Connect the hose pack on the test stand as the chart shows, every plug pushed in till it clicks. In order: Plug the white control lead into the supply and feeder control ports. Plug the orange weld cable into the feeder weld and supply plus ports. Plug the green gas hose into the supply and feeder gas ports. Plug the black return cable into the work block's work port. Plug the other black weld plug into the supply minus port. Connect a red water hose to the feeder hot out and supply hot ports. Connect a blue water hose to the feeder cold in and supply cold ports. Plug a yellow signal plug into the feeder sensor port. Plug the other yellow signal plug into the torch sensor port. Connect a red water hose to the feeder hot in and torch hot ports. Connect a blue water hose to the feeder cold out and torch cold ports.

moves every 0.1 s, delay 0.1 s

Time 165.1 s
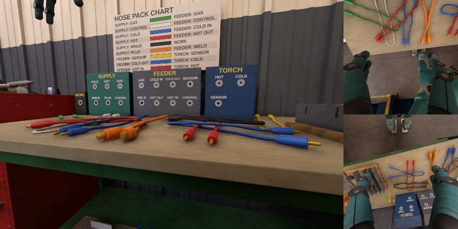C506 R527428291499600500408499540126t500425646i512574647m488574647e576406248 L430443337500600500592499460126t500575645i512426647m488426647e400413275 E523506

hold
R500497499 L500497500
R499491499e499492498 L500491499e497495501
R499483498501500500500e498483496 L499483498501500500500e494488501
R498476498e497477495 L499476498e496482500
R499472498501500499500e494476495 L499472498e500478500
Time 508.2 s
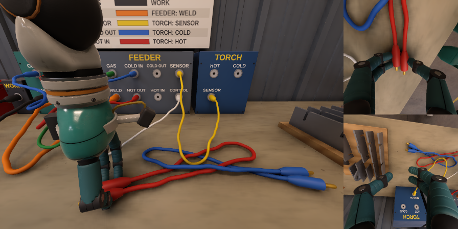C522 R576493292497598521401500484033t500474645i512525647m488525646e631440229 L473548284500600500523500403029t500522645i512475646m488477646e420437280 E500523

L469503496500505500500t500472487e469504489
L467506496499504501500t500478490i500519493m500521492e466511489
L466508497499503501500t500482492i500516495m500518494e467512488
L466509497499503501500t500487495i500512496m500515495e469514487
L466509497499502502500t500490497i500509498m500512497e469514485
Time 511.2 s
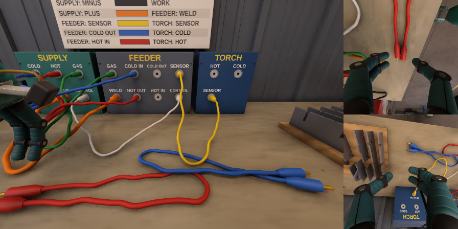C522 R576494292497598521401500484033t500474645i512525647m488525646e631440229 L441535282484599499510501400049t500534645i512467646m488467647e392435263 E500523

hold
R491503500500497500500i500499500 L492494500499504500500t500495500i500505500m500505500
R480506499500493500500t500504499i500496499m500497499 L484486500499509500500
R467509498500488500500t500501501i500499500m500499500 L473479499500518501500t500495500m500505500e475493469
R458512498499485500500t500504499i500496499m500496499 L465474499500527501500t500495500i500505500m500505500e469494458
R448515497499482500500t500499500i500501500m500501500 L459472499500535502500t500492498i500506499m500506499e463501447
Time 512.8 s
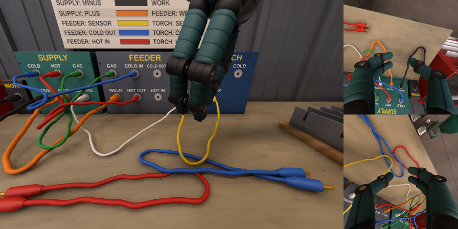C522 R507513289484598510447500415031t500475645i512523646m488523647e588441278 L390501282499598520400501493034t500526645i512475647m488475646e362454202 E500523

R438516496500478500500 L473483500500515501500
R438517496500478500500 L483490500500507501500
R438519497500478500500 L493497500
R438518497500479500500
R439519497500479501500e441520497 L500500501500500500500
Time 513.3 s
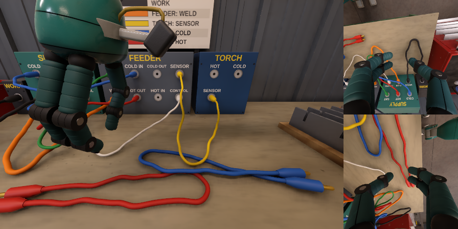C522 R473522287483599502486500401031t500475645i512523646m488523647e556451286 L378494282504598520402500518034t500526645i512475647m488475646e361457200 E500523

R444521497501482501500
R454523498501487501500
R466522499501492501500
R478519500501496500500
R487513501
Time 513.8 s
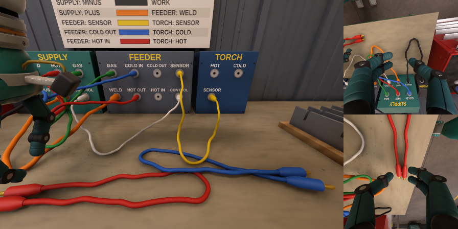C522 R446533285483598497515499401031t500475645i512523646m488523647e528462283 L378493282504598520402500518034t500526645i512475647m488475646e362457200 E500523

R495506501 L500500500
R499502501500500501500
hold
hold
R497507504498500498500t500504501i500496501m500496500
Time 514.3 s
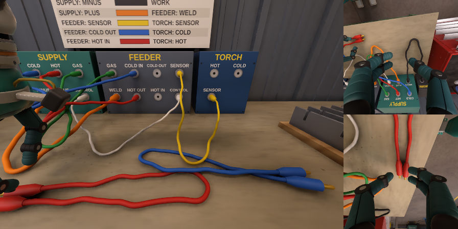C522 R442537286483598497516500401031t500475645i512523646m488523647e525465281 L378493282504598520402500518034t500526645i512475647m488475646e361457200 E500523

R495514507496500495500
R494520505496500495500t500502500i500499500m500499500
R495521504497500497500t500507498i500495499m500494499
R497520501t500501500i500499500m500499500
R498516500i500499500
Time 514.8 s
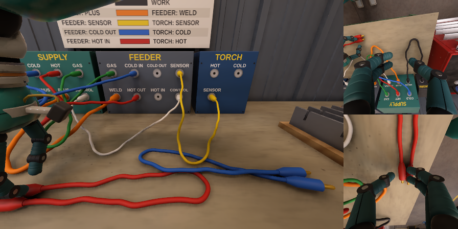C522 R440544288489599491516493402024t500479645i512520647m488520647e518472278 L378493282504598520402500518034t500526645i512475647m488475646e362457200 E500523

R499510500e497502498
hold
Rt500503501i500495500m500495500
hold
Rt500503501i500495500m500495500
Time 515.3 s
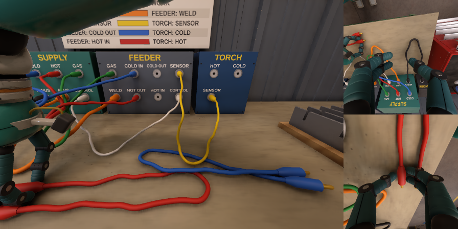C522 R440548289489599492516494401019t500482645i512519647m488518647e516473277 L378493282504598520402500518034t500526645i512475647m488475646e361457200 E500523

Rt500504499i500496499m500496499
Rt500516492i500486494m500486494
Rt500528484i500477489m500478489
Rt500531481i500475487m500475487
Rt500530482i500475488
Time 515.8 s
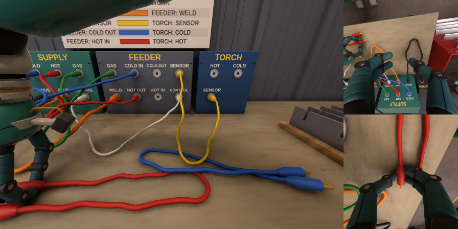C522 R440548288489599492516494402012t500485644i512515646m488514646e516473277 L378493282504598520402500518034t500526645i512475647m488475646e361457200 E500523

Rt500529483
hold
hold
R502493499500500501500 L507504500500494500500t500498500i500501500m500501500
R504482500500500502500 L515510500500486500500t500494498i500505499m500504499
R507470504500502504500t500527485i500477489m500478489 L525515499500478500500t500498500i500502500m500501500
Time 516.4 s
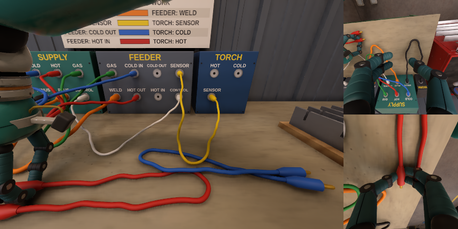C522 R440546288488599491516493402011t500486644i512515646m488514646e517473277 L380494282503598520401500512033t500525645i512475647m488475646e362457200 E500523

R510465507499504505500t500522489i500481492m500482492 L533519499500471500500t500494498i500505499m500505499
R512463512500508506500t500520490i500482493m500483493 L538523499500465500500t500503501i500499501m500500501
R513463516500512507500e529477511 L542526500500462499500
R515464519501514507500t500521490 L544527500500461499500t500504501m500498501
R517464520501516507500 L544527499500460499500i500499500
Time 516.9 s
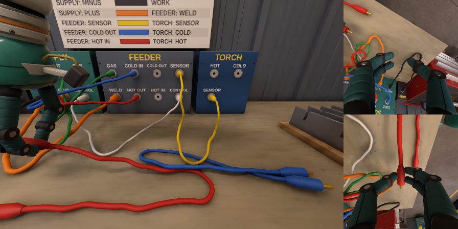C522 R446527294476597495503495400012t500486644i512515646m488514646e530463283 L399506281491598518411500454029t500524645i512477647m488477647e362450207 E500523

R519466519502516507500 L543527499500460498500
R522467520503516507500 L543527500500460498500e523471558
R523467519503516507500 L545528500500459498500e531472563
R525469519503516506500 L547530499500458498500
R524473517503514506500e531481498 L546531499500461498500
